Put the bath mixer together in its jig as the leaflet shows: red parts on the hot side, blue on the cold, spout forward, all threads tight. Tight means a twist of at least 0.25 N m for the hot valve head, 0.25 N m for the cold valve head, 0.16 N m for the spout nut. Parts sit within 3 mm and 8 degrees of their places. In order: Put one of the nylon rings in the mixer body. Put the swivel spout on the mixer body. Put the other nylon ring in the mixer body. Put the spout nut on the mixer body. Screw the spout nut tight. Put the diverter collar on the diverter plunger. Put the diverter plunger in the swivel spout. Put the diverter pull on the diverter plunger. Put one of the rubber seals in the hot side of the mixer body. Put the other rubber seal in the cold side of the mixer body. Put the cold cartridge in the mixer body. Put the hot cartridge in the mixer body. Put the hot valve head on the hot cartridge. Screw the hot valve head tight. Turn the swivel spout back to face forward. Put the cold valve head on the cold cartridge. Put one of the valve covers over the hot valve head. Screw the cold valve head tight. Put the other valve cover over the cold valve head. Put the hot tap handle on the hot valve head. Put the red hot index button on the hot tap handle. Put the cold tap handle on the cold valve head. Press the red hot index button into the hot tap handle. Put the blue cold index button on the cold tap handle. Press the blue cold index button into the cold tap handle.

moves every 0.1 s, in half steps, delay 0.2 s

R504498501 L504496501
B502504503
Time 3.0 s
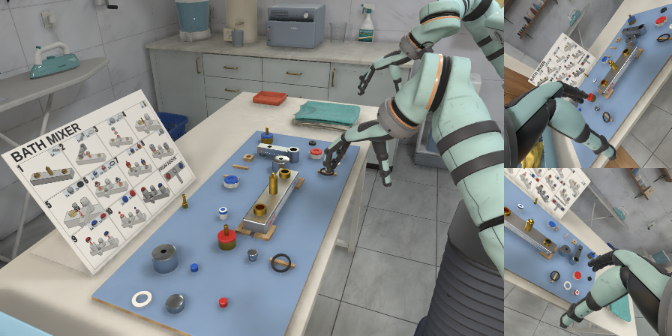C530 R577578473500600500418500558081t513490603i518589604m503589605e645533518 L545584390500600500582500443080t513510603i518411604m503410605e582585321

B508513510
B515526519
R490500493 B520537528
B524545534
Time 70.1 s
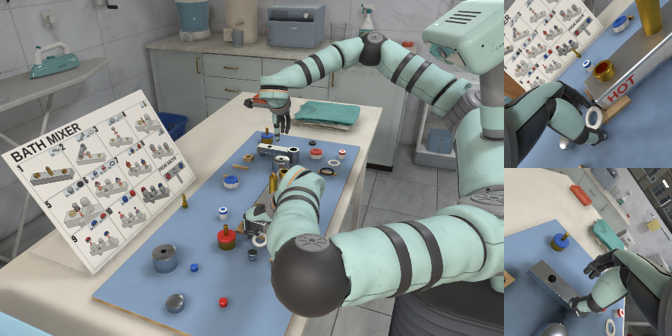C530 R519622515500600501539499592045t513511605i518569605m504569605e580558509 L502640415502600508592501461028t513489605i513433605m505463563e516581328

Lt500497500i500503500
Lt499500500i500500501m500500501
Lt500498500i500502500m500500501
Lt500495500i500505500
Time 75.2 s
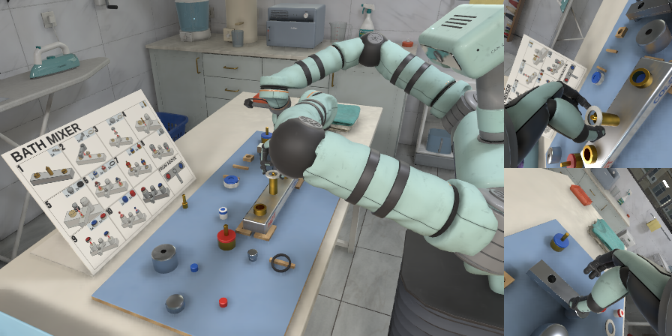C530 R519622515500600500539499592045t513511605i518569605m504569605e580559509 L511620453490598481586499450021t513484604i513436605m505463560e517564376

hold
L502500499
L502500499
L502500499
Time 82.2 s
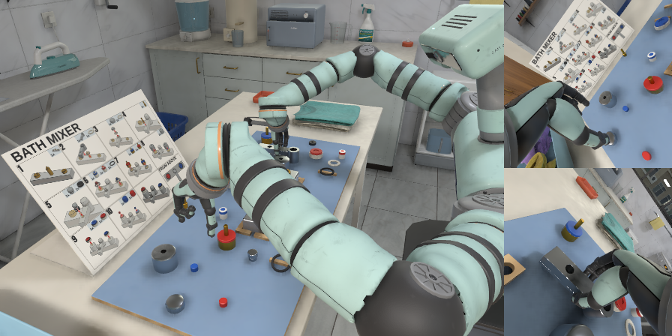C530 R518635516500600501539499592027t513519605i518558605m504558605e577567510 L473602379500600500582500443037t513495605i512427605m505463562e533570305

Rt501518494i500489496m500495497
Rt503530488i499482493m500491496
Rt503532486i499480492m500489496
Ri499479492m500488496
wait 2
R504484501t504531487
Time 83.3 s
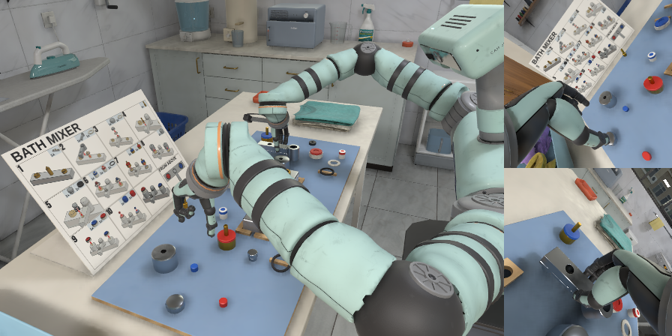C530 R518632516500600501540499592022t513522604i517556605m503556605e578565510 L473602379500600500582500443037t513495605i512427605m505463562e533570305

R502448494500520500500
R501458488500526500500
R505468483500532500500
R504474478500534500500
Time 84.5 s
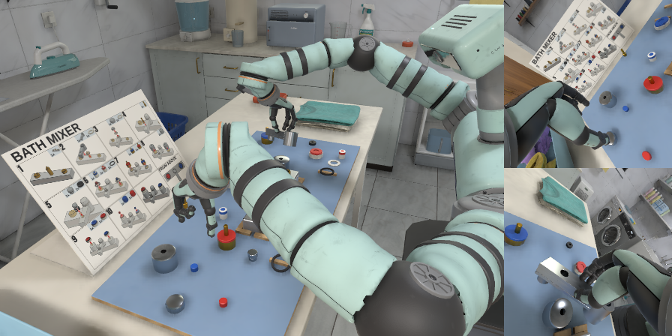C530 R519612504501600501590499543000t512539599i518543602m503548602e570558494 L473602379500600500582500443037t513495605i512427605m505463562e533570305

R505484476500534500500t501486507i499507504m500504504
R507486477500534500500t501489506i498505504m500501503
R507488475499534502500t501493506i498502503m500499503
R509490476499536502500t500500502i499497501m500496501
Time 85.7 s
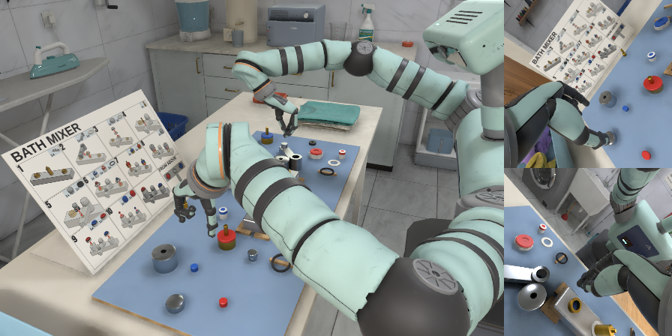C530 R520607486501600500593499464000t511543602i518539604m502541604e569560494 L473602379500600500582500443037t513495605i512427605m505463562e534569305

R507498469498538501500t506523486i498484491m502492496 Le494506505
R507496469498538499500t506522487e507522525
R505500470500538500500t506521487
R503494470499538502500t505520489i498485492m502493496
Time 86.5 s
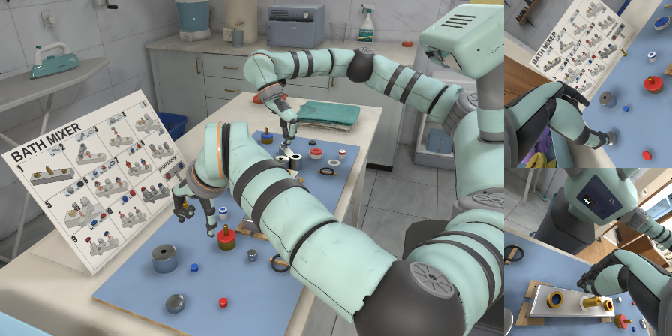C530 R521607471501600500555500416000t511543602i518539604m502541604e574569508 L473601379500600500582500443037t513495605i512427605m505463562e534570305

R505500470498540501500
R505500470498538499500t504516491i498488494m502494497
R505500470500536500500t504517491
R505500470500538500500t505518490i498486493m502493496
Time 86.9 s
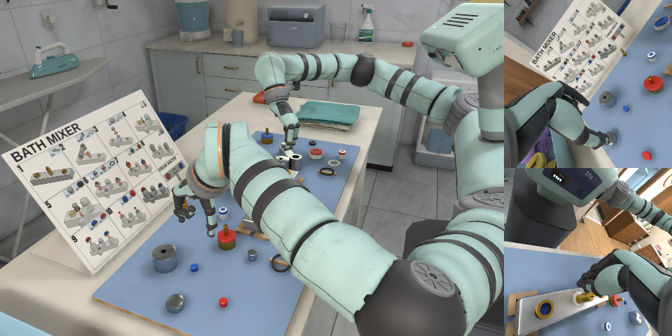C530 R521608464500600500531500405000t511543602i518539604m502541604e577573513 L473602379500600500582500443037t513495605i512427605m505463562e533570305

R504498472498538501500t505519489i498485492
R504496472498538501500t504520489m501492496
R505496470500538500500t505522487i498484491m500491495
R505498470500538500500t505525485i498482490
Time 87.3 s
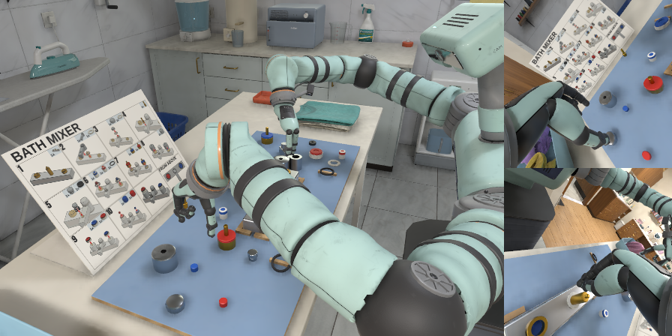C530 R521608458500600500502500400000t512542602i518539604m505541604e579576516 L473602379500600500582500443037t513495605i512427605m505463562e534570305

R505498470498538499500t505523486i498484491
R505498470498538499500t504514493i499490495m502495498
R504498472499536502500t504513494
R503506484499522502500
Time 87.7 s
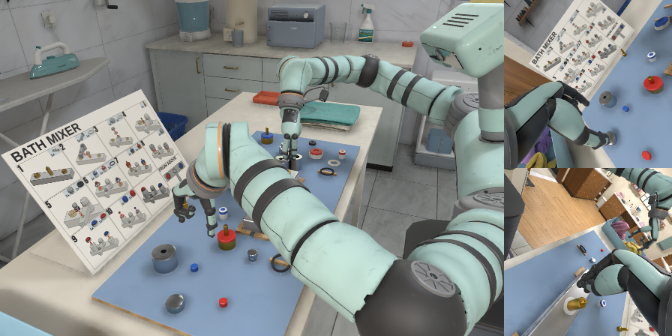C530 R521608451501600500473500404000t510544602i517538604m502540604e581576518 L473602379500600500582500443037t513495605i512427605m505463562e533570305

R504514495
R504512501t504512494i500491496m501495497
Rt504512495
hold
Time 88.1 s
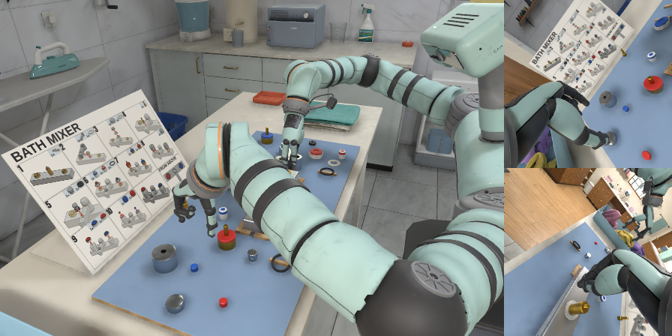C530 R521610447500600500461500408000t510543602i516539604m503541605e582576519 L473602379500600500582500443037t513495605i512427605m505463562e533570305

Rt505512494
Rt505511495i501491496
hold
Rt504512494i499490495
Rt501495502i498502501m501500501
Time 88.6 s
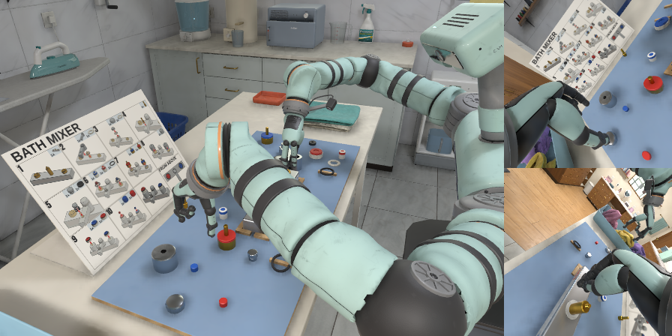C530 R521610448500600500461500408000t511543602i519539604m502541605e582576519 L473602379500600500582500443037t513495605i512427605m505463562e533570305

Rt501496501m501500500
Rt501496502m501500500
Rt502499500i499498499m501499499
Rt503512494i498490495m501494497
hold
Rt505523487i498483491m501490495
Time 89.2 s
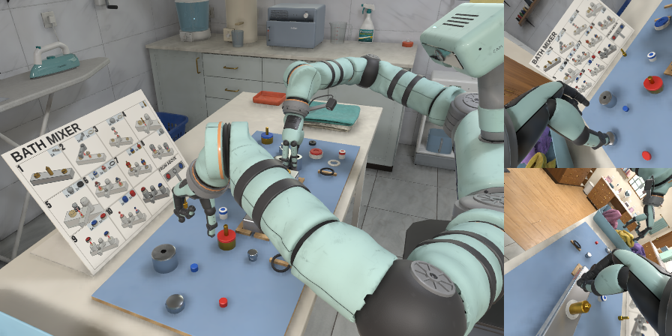C530 R521610448500600500461500408000t511542602i518540605m503542605e582576519 L473602379500600500582500443037t513495605i512427605m505463562e533570305

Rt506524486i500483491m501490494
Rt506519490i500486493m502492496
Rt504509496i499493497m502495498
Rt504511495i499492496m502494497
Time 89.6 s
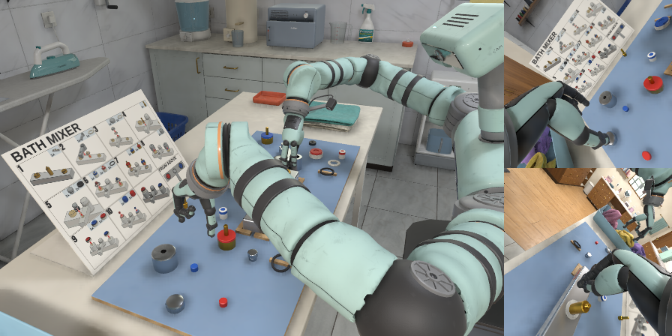C530 R521610448500600500461500408000t510545601i517537604m502541605e582576519 L473602379500600500582500443037t513495605i512427605m505463562e533570305

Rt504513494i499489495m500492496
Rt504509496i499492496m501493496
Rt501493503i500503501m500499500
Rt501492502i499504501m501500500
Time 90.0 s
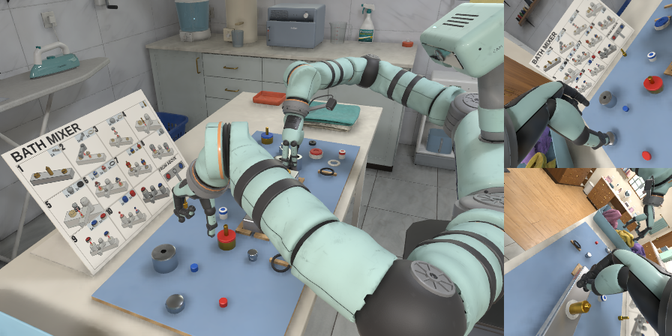C530 R521610448500600500461500408000t511545602i518538604m503542605e582576519 L473602379500600500582500443037t513495605i512427605m505463562e533570305

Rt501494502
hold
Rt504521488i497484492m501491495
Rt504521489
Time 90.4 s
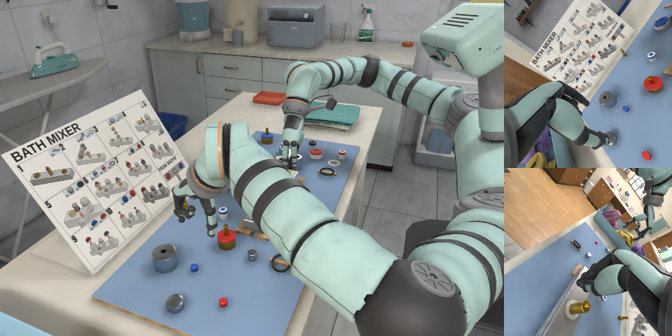C530 R521610448500600500461500408000t512542602i518540605m503541605e582576519 L473602379500600500582500443037t513495605i512427605m505463562e533570305

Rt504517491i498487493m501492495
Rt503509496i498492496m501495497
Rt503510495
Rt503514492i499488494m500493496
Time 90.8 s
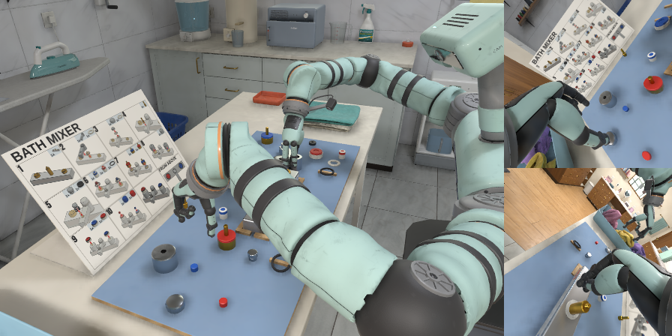C530 R521610448500600500461500408000t512544602i518539604m504541605e582576519 L473602379500600500582500443037t513495605i512427605m505463562e533570305

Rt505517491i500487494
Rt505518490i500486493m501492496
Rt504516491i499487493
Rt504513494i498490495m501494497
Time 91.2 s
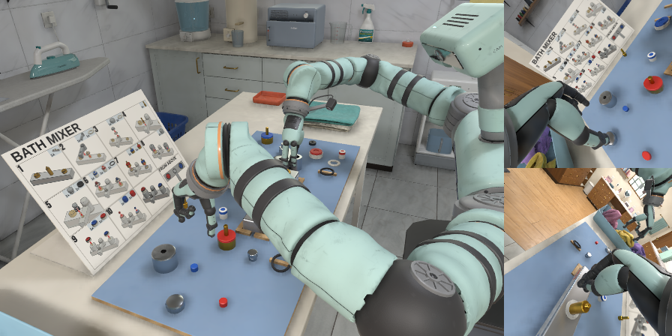C530 R521610448500600500461500408000t511544602i518539604m503541605e582576519 L473602379500600500582500443037t513495605i512427605m505463562e533570305

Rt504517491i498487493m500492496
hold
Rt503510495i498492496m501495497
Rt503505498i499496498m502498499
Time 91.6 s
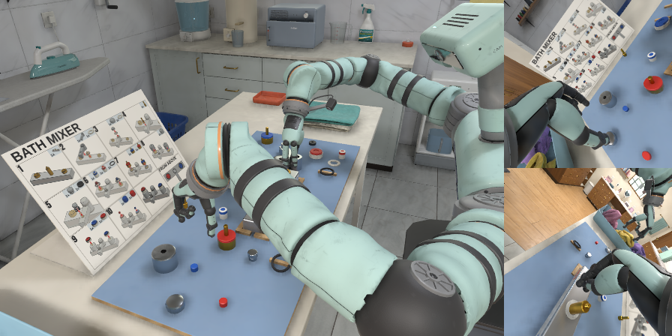C530 R521610448500600500461500408000t511546601i518537604m502540604e582576519 L473602379500600500582500443037t513495605i512427605m505463562e533570305

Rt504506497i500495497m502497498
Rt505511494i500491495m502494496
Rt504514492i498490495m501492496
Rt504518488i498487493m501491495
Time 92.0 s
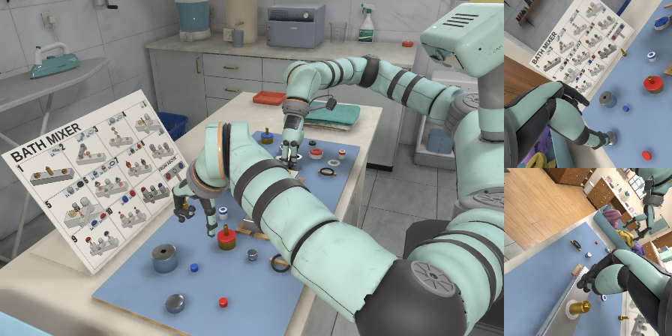C530 R521610448500600500461500408000t512547601i518536603m503541605e582576519 L473602379500600500582500443037t513495605i512427605m505463562e533570305

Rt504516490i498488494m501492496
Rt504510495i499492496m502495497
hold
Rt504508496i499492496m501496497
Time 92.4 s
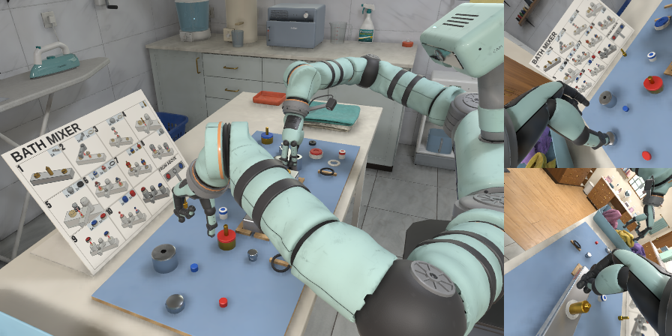C530 R521610448500600500461500408000t511548600i517536603m502539604e582576519 L473602379500600500582500443037t513495605i512427605m505463562e533570305

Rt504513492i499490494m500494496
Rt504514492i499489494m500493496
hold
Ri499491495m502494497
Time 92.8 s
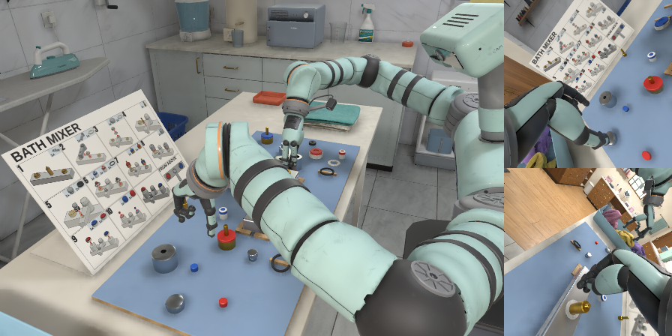C530 R521610448500600500461500408000t511548600i517536603m503540604e582576519 L473602379500600500582500443037t513495605i512427605m505463562e533570305

R502496501500498500500t505511494i499491495m502495497
R504496514500486500500t504505497i499495497m502497498
R506498529500472500500t503495502i500502501m501501500
R507498533500466500500t501483505i500512503m500509501
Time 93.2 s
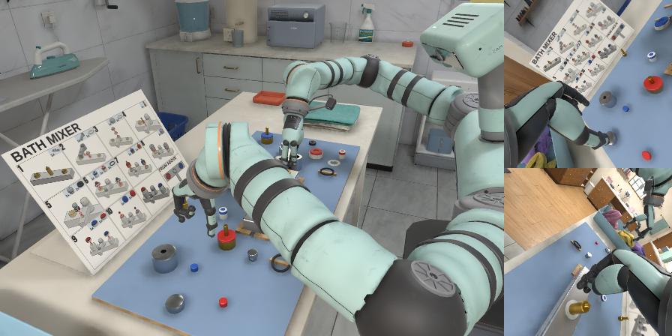C530 R521610448500600500463500407000t511549600i517535603m503540604e582576519 L473602379500600500582500443037t513495605i512427605m505463562e533570305

R505498533500464500500t500486504i500509502m500505501
R505498533500464500500t501481505i501513502m500510501
R507498533500464500500t501484506i500509503m500505502
R507498533500464500500t501479506i501515504m500511502
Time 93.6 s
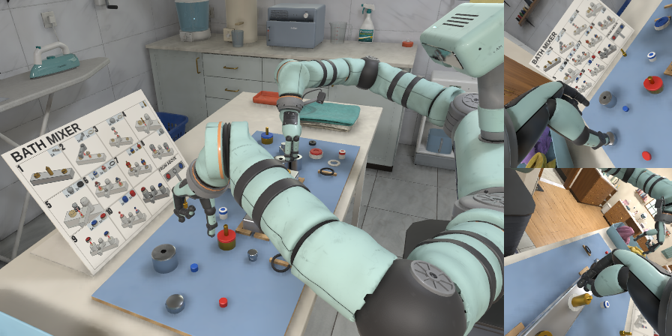C530 R522611455500600499488499401000t512547599i518537602m503542603e582577519 L473602379500600500582500443037t513495605i512427605m505463562e533570305

R505498533500464500500t501482506i501511504m500506502
R505498533502464501500t501477506i501517504m500511502
R505498533502464501500t501481506i500512504m500507503
R507498531502464501500t501476507i501518505m500512503
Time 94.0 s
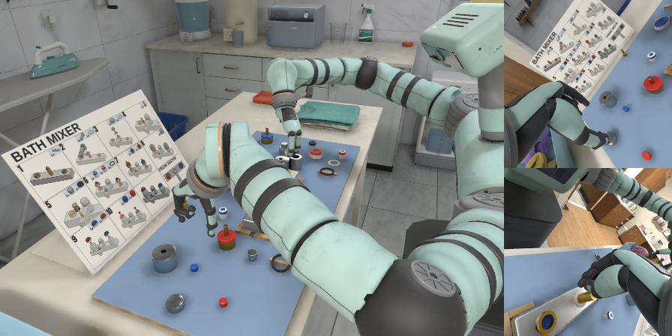C530 R523611463500600499516499401000t512547598i517538601m503543602e581577518 L473602379500600500582500443037t513495605i512427605m505463562e533570305

R507498531502464501500t501480507i501514505m500507503
R507498533500464500500t501475507i501519505m500512503
R505498533500464500500t501480507i501514505m500507503
R506498531502464501500t501474507i501520505m500512503
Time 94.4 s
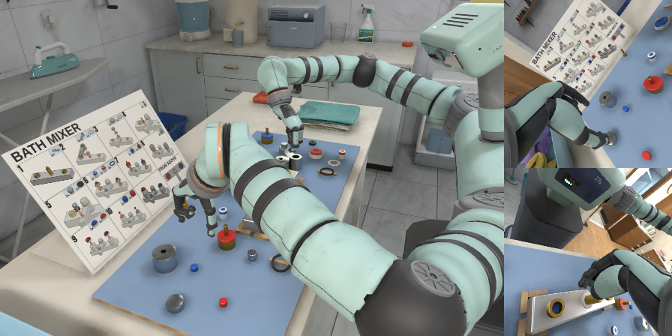C530 R523611470500600499542499409000t512547597i517538600m503545602e579575515 L473602379500600500582500443037t513495605i512427605m505463562e533570305

R506500531502464501500t501479507i501515506m500507503
R506500531502464501500t501474507i501521506m500512503
R507500531502464501500t503483506i501514505m500503501
R507500533502464501500t501489502i500509501m500506500
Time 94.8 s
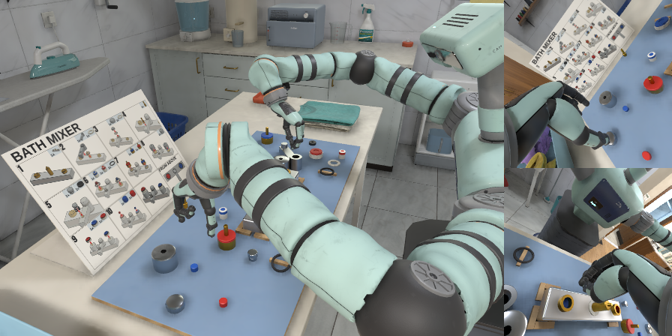C530 R524611477500600499565499424001t510536601i518546603m503553605e576571512 L473602379500600500582500443037t513495605i512427605m505463562e533570305

R506498535502464501500t500496501i499502500m500501500
R506498535502464501500t500492500i499507500m500507500
R507498533502464501500t500498500i500501500m500501500
R507498531500462500500t500494500i500506500m500506500
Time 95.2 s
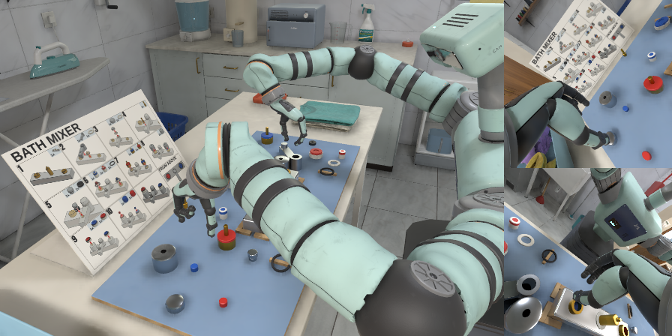C530 R525612486500600500585500448026t512520605i518559605m503559605e574566506 L473602379500600500582500443037t513495605i512427605m505463562e534570305

R507500531500462500500t500498500i500502500m500502500
R507502533502464501500t500493500i500507500m500507500
R507506533502464501500t500493500i500506500m500506500
R505512533502466501500
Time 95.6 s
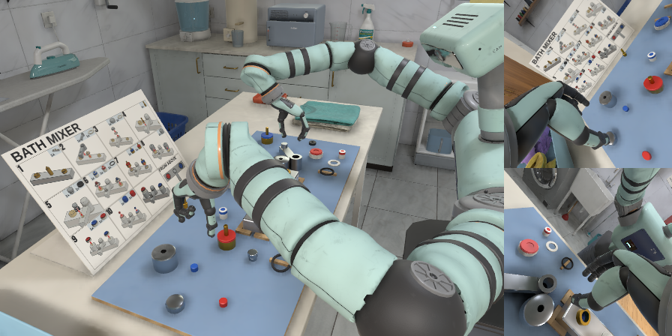C530 R525612492500600499596499470034t512516604i518563605m503563605e573562503 L473602379500600500582500443037t513495605i512427605m505463562e534570305

R505518533500470500500
R507522533500472500500
R506526535502472501500
R504528535502472501500
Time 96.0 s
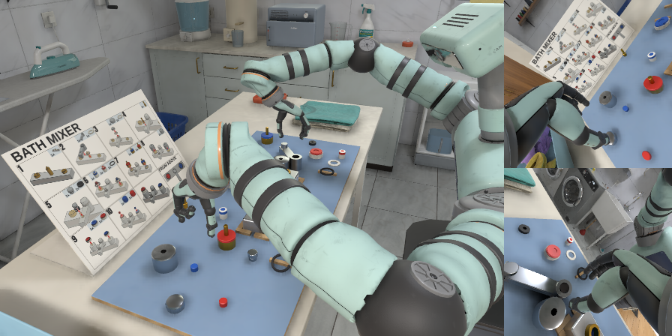C530 R526616500501600500600499498046t512510605i518568605m503568605e573560501 L473602379500600500582500443037t513495605i512427605m505463562e533570305

R504530535500472500500
R504530535500472500500
R505528533501474502500
R506516523501482502500
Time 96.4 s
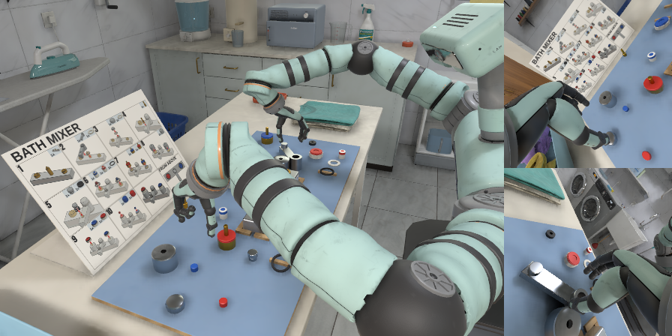C530 R526622507501600500599499517046t512510605i518568605m503569605e573562503 L473602379500600500582500443037t513495605i512427605m505463562e534570305

R504504507500494500500
hold
hold
hold
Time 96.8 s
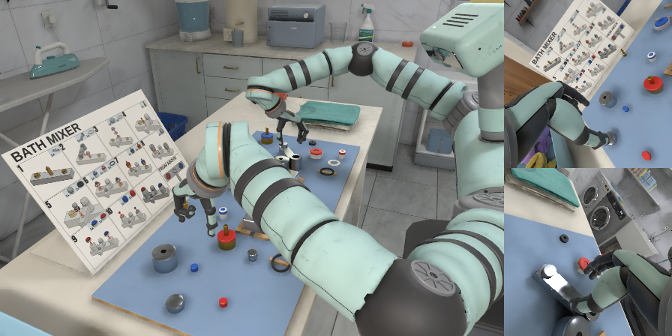C530 R526626511501600500596499527046t512510605i518568605m503569605e574564504 L473602379500600500582500443037t513495605i512427605m505463562e534570305

hold
R504510499
R505524497
R505530497
R504530499
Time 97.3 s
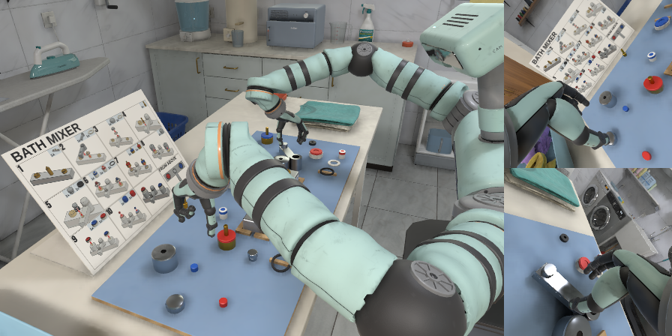C530 R526628511501600500596499527046t512510605i518568605m503569605e573565505 L473602379500600500582500443037t513495605i512427605m505463562e534570305

R504528499
R504526499
R504520499
R504512501
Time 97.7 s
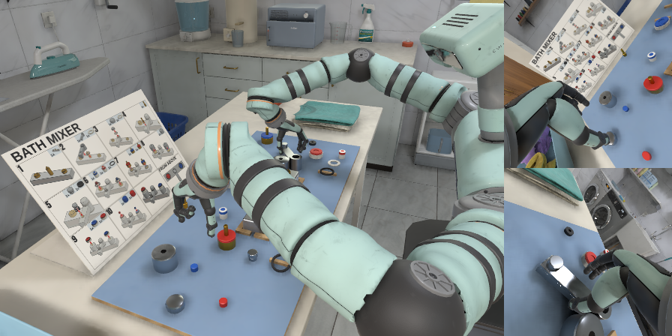C530 R526634510501600500596499527046t512510605i518568605m503569605e573568506 L473602379500600500582500443037t513495605i512427605m505463562e534570305

R504508501
R504506501
R502502499
R502500499
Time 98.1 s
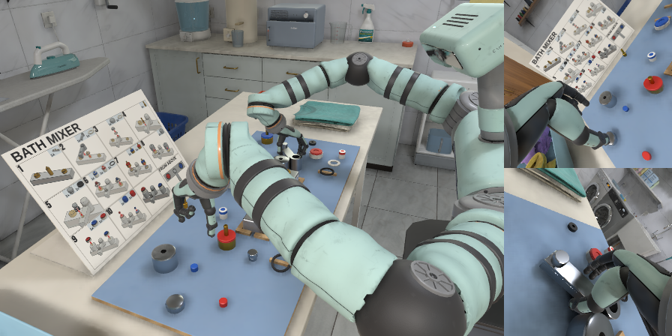C530 R526638510501600500596499527046t512510605i518568605m503569605e572571506 L473602379500600500582500443037t513495605i512427605m505463562e534570305

hold
Rt501504500i500497500m500497500
Rt501509500i500492500m500492500
Rt500502500i500497500m500497500
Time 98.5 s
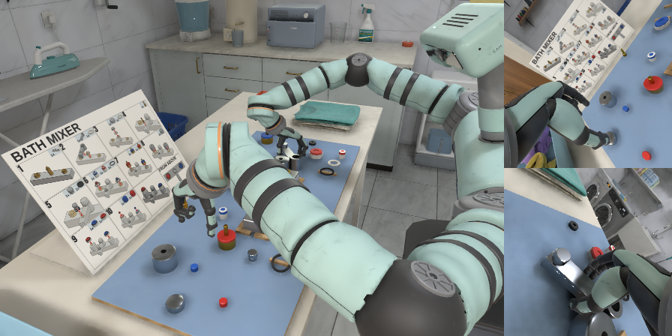C530 R526639510501600500596499527046t512510605i518568605m503568605e572571506 L473602379500600500582500443037t513495605i512427605m505463562e534570305

Rt501510498i500494499m501497499
Rt500501500i500498500m500498500
Rt500503500i500496500m500496500
Rt499497501i500496501m500496501
Rt499500500i500498500m500498500
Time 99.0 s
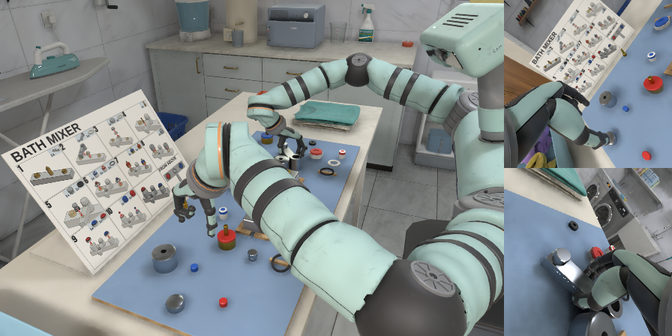C530 R526639510501600500596499527031t513518604i518561605m503562605e572571506 L473602379500600500582500443037t513495605i512427605m505463562e534570305

Rt501514497i500492498m500496499
Rt500503500i500499500m500498500
Rt500502500i500498500m500499500
Rt501510498i500492498m500497499
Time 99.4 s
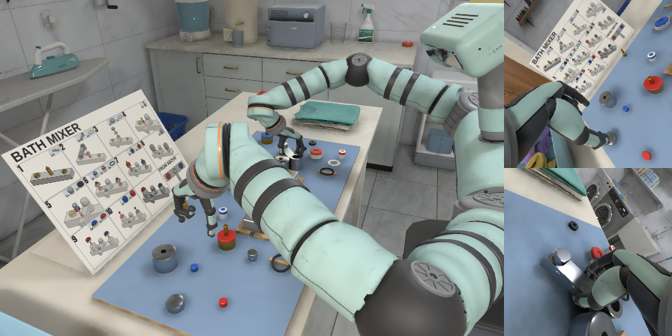C530 R526639510501600500596499527025t513520604i518557605m503558605e572571506 L473602379500600500582500443037t513495605i512427605m505463562e534570305

Rt502517495i499487496m500495498
Rt501515496i499490497m500496499
Rt501514497m500496499
Rt501512497i500491498
Rt501511497i500492498
Rt501510498i500493499m500497500
Rt501508499i500494499m500498500
Rt501507499
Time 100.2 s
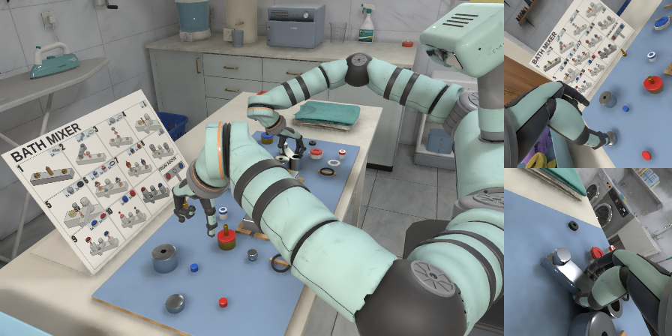C530 R526639510501600500596499527023t513520604i518556605m503557605e572571506 L473602379500600500582500443037t513495605i512427605m505463562e534570305

Rt500506499i500495499
Rt500504499i500497499m501499499
R504494501t500503499i500498499
R504492501t500502500m501500500
R502490501t500504499i500497499
R502490501t501508499i500494499m500498500
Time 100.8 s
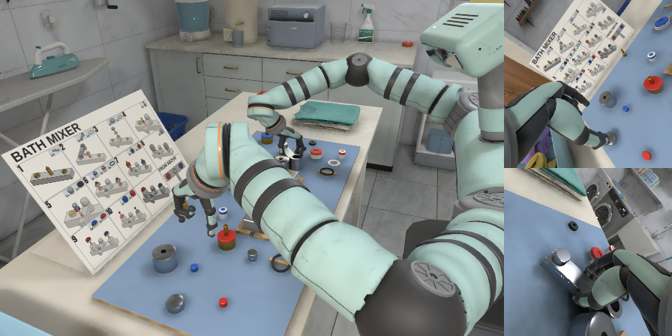C530 R526638510501600500596499527025t513519604i518557605m504557605e572571507 L473602379500600500582500443037t513495605i512427605m505463562e534570305

R504492501t501509498
Rm499497499
Rt501507499
Rt500506499i499495499
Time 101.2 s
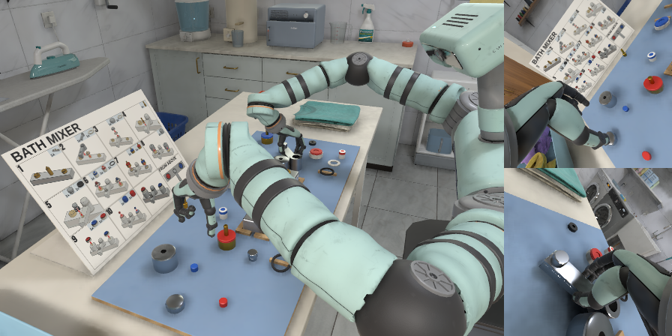C530 R526637510501600500596499527024t513520604i518556605m504557605e572571506 L473602379500600500582500443037t513495605i512427605m505463562e534570305

Rt500504499i499496499m500498499
Rt500504499i500497499
Rt500503499m500499500
hold
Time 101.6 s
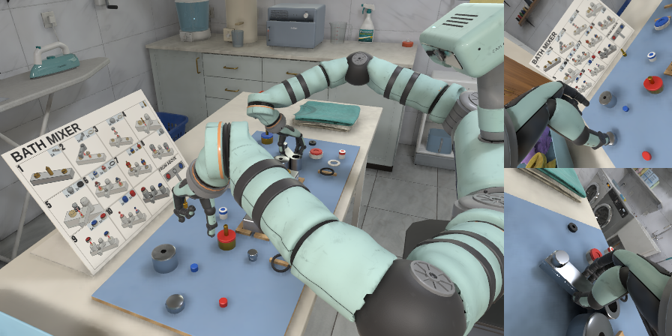C530 R526637511501600500596499527025t513519605i518556605m503557605e572571506 L473602379500600500582500443037t513495605i512427605m505463562e534570305

Rt501506499i500496499
Rt501508499i499495499m500498499
Rt501509498
hold
Rt501507499i500495499
hold
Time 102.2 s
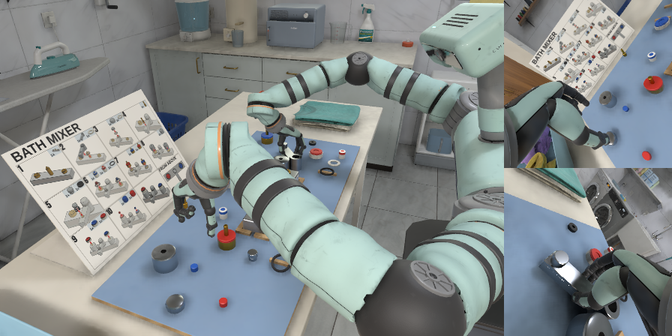C530 R526637511501600500596499527024t513520604i517556605m503557605e572570506 L473602379500600500582500443037t513495605i512427605m505463562e534570305

hold
R504492499t500506499
R504488499i500496499
R504484499t500505499m500499500
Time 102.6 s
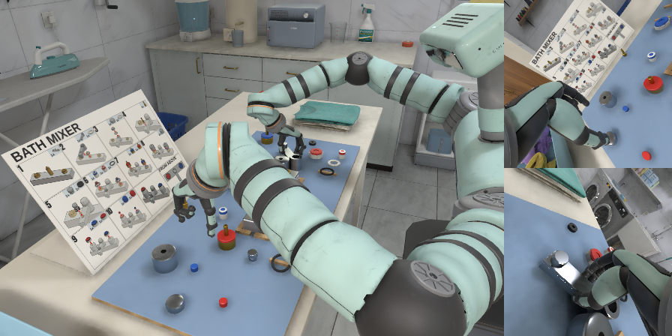C530 R526637510501600500596499527024t513519605i518556605m503557605e572570506 L473602379500600500582500443037t513495605i512427605m505463562e534570305

R504484499t500504499i500497499
R504488501
R504492501
R504498501t500500501i500503500m500501500
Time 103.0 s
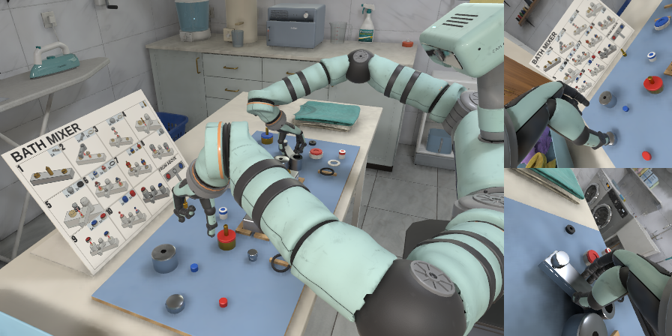C530 R526635510501600500596499527021t513521604i518554605m503556605e573569506 L473601379500600500582500443037t513495605i512427605m505463562e534570305

Rt500499501
Ri500503501
hold
hold
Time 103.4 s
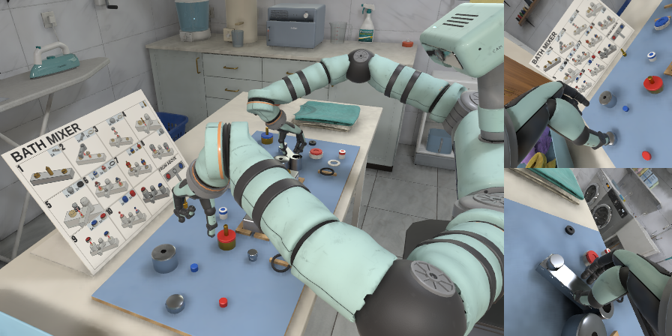C530 R526635510501600500596499527023t513522605i518557606m503557605e573569506 L473602379500600500582500443037t513495605i512427605m505463562e534570305

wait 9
Rt500494499i500505500m500505500
Rt500493499
Rt500494500
Rt500498500
Rt500496501i500505500m500505500
Rt500496500i500505500m500505500
hold
